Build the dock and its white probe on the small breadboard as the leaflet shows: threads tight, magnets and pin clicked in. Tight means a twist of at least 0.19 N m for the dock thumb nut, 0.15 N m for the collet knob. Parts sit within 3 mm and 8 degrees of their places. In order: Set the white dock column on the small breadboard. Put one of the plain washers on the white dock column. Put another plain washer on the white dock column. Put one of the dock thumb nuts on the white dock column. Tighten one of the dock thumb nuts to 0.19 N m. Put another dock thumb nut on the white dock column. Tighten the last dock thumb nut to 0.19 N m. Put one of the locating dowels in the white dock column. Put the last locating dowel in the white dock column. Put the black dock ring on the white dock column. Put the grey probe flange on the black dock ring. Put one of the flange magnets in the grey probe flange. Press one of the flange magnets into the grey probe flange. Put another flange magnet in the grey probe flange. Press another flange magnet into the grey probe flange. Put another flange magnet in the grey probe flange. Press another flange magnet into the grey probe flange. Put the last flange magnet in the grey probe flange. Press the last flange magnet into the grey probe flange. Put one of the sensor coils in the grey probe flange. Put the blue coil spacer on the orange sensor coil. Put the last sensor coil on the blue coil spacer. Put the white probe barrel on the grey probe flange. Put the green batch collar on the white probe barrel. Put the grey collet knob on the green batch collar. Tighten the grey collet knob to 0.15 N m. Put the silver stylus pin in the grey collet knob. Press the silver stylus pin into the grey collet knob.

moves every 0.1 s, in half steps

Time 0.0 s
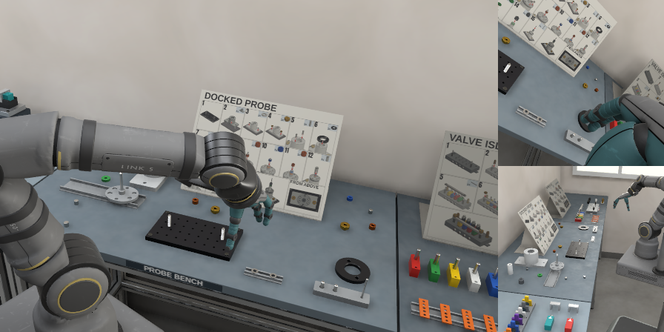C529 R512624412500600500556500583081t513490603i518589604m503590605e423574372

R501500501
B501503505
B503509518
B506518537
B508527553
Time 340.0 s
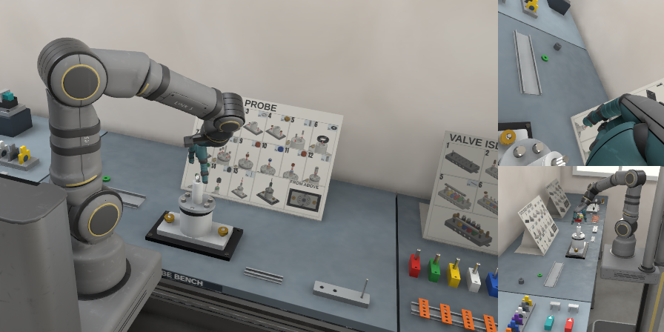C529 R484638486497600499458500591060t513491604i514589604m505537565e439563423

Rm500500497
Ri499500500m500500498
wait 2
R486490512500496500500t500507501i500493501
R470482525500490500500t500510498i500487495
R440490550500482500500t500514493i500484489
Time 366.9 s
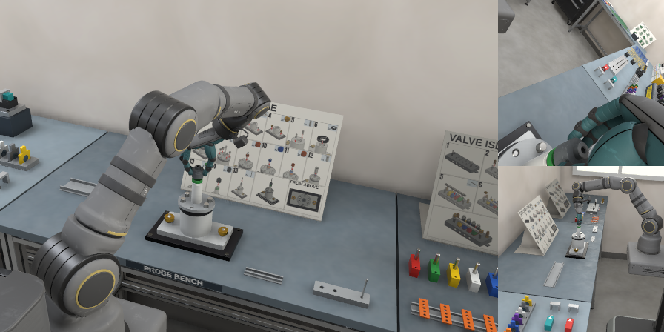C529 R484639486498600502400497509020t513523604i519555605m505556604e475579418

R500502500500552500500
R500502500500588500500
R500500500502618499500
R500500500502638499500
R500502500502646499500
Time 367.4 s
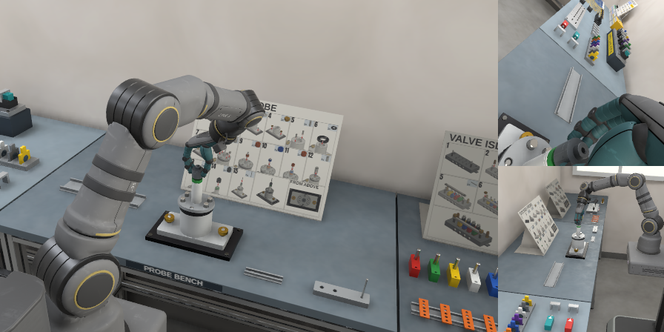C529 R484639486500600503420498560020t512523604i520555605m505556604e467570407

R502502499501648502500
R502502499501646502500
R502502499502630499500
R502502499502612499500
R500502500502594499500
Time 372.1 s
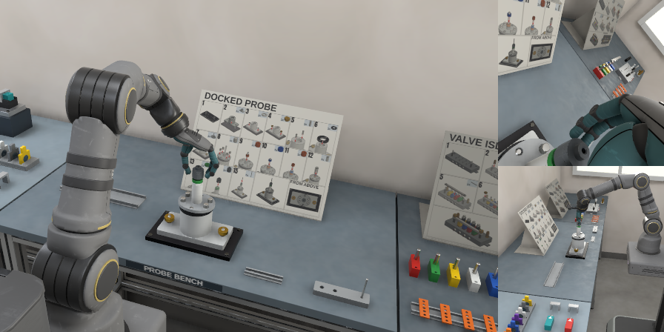C529 R484639486500600499600500503033t512516604i520562605m505562606e453568408

R499498498501348502500
R501498497501364502500
R502498499503382501500
R504498500503396501500
R505498502503404501500
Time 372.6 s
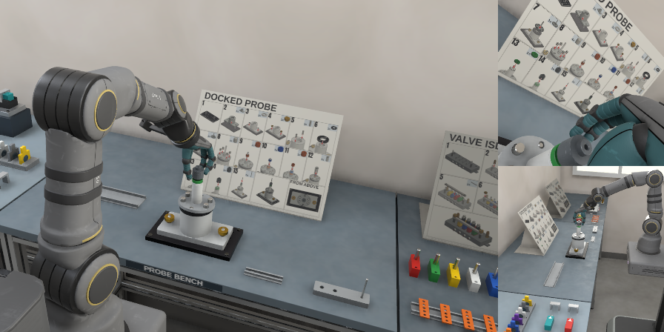C529 R483639485500600498559501581033t512516604i520562605m505562606e450564393

R506496503503408501500
R506496503503408501500
R505496504503398501500
R502498504503380501500
R503498505503362501500
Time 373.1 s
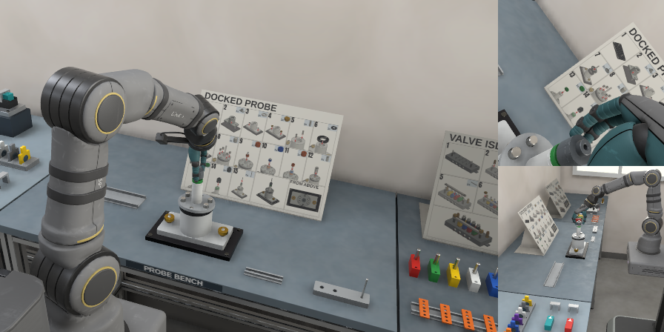C529 R484639485501600498498502600033t512516604i520562605m505562606e453564395

R503496505504350503500
R502498504502346504500e591544583
R501498502501344502500
R502500499499344503500
R502500499498344501500
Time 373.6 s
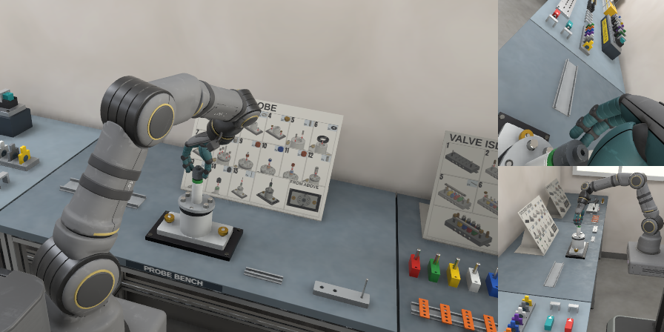C529 R483639486501600500414501551033t512516604i520562605m505562606e469572410

R502502499498346501500
R502502499498346501500
R501502497498372501500
R501500497498416501500
hold
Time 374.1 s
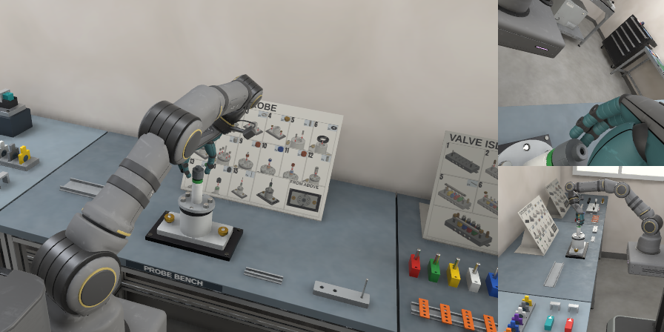C529 R483639486500600501407500462033t512516604i520562605m505562606e476587426

hold
R502500499
hold
hold
R503500501499500498500t500505500i500494500m500494500
hold
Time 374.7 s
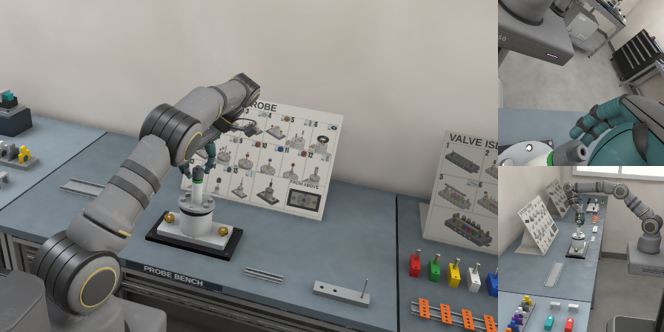C529 R484639485500600500410500457031t512517604i520561606m505561606e476589428

Ri500494500m500494500
R501498502500504500500t500504500i500496500m500496500
R501500502500524500500i499498499m500498499
R503500501500552500500t501509498i499496499m500496498
R503502501500590500500t501515496i499493498m500493497
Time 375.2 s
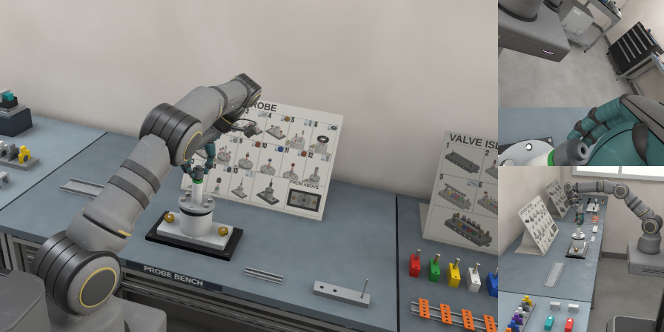C529 R484639486500600500408500461022t512521605i520555605m505556605e477588426

R502500499500620500500i499493498
R500500500501642502500t502515495i499491497m500491497
R502500499501650502500t502515496
R503500501501654502500
R503500501500654500500i498492498m499493497
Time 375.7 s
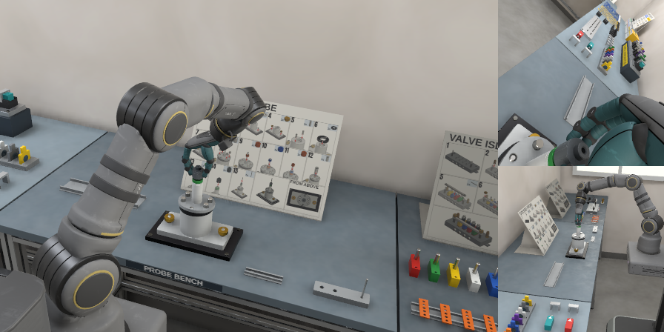C529 R484639486500600500414500550019t512522604i521554605m506554605e470573410

R502500499502654499500
R502500499502652499500
R504500498502638499500
R504500498502624499500
R502500499502610499500
